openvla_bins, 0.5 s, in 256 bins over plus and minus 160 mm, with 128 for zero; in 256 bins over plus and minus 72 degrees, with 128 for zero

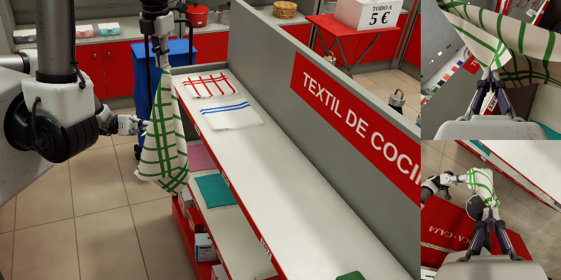R -129 -210 1041, 4 79 61, 80 34 -50, 2. L -200 -47 1301, 82 5 -56, 0 100 8, 2. Camera 1686, 3 -81 -59

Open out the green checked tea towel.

155 175 111 123 114 122 2 136 126 128 110 120 151 0
